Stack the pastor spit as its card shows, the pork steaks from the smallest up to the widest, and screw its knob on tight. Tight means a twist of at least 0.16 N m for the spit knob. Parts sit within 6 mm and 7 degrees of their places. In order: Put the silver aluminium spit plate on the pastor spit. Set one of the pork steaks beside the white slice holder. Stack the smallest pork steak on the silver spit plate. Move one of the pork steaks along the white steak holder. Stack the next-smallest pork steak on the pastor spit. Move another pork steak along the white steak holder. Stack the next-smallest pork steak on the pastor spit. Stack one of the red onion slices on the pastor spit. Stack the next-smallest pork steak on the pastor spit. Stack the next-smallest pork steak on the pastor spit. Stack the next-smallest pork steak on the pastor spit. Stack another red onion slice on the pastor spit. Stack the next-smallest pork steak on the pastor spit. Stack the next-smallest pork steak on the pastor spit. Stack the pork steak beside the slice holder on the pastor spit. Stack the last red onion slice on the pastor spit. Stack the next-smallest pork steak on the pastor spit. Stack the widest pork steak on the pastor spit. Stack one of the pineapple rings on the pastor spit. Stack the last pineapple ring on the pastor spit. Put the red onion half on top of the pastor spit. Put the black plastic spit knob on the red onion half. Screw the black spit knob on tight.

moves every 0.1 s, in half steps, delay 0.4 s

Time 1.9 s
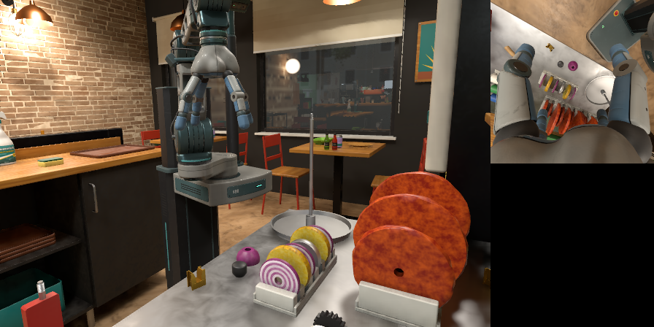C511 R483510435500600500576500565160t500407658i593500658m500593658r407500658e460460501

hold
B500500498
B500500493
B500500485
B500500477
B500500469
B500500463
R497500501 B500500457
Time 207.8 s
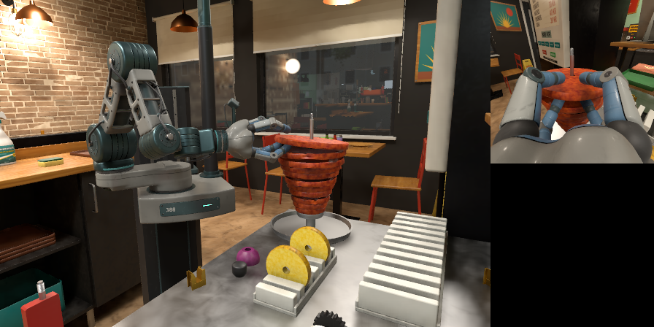C511 R523525474596500529521571433046t500470658i530500657m500535658r466500657e429475460

R494530446465496533500r505500500
R512540439452492546500
R519542438448492550500
R519542438448490550500
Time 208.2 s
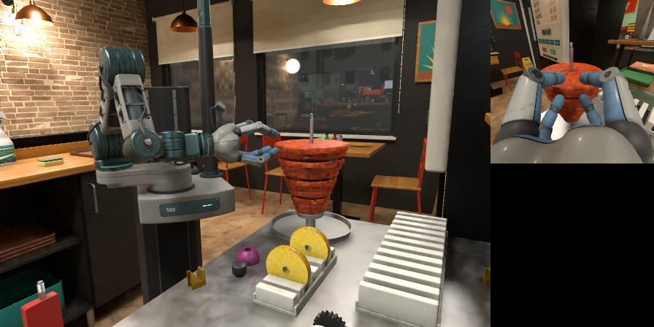C511 R513527471596502529519570431044t500470658i530500657m500533658r465500658e421477462

R519538440450488549500
R519536440448488547500
R519534440447488549500
R521532442447488549500
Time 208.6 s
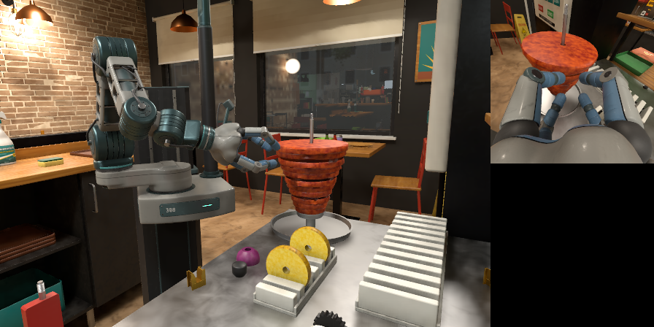C511 R514536459589536528507550414042t500470658i530500657m500530658r469500658e416469468

R525532440448488550500
R530534437451488550500
R538538436452488551500e595524483
R538542447462492541500
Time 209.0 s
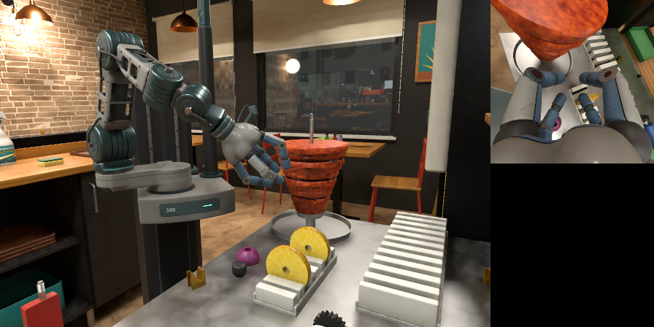C511 R517545446568571515504516401041t500470658i530500657m500530658r470500658e421466469

R529546467476496524500
R517538483
R506520494496500504500
hold
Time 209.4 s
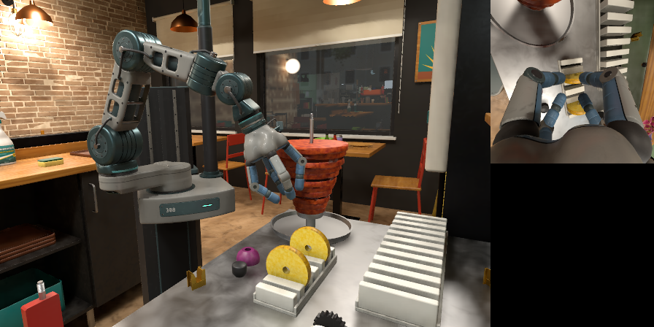C511 R522552431539592491513484402041t500470658i530500657m500530658r470500658e435468466

R501502501
hold
hold
hold
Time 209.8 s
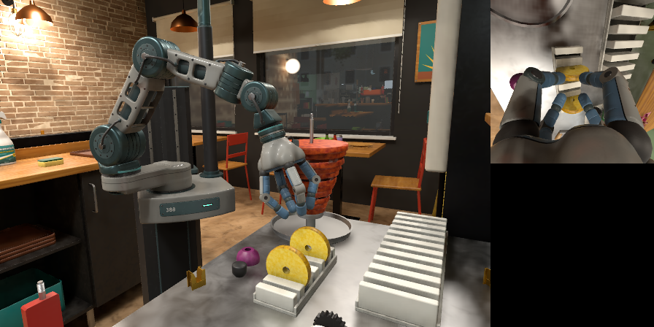C511 R526559426529594482517476404041t500470658i530500657m500530658r470500658e445472464

R504518496
R511538491
R513548490
R513544490
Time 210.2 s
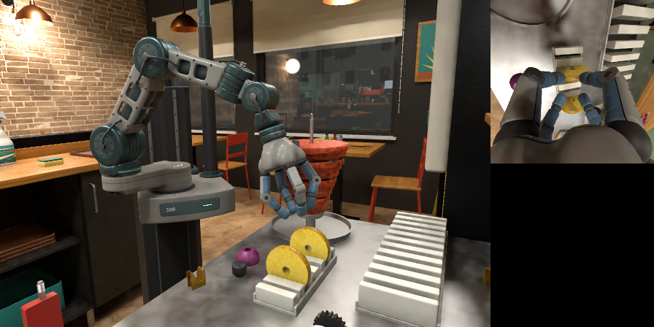C511 R526559427528594481517476404041t500470658i530500657m500530658r470500658e445472464

R510536493
R508528494
R506514497
R501504499
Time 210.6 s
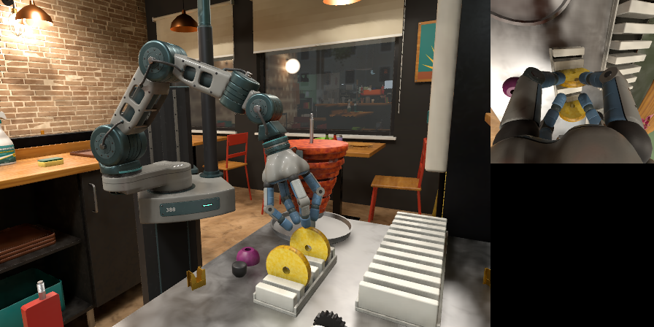C511 R528567425528594481517476404041t500470658i530500657m500530658r470500658e449474462

hold
hold
Rt500505500i495500500m500494500r506500500
hold
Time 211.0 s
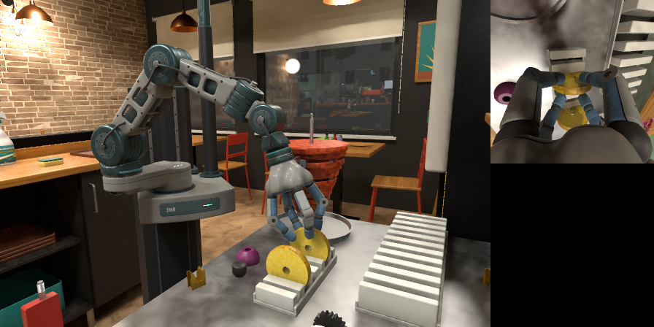C511 R530572424528594481517476404041t500470658i530500657m500530658r470500658e452477460

Rt500505500i495500500m500494500r506500500
Rt500505500i495500500m500494500r506500500
Rt500505500i495500500m500494500r506500500
Rt500501500i495500500m500494500r506500500
Rt500507497i491500496m500490495r511500495
Rt500519490i473500484m500473483r528500483
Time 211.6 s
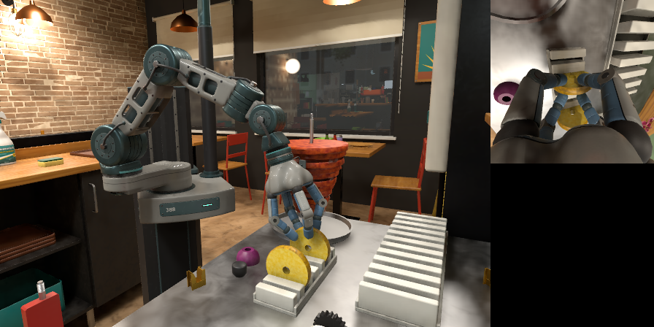C511 R530572424528594481517476404031t500475658i526500657m500525658r475500658e452477460

R497488503t500529482i459500470m500459469r541500469
R493462504t500530480i457500467m500457466r543500465
R486432509501500496500t500529481m500458467r542500466
R477410512506502491500
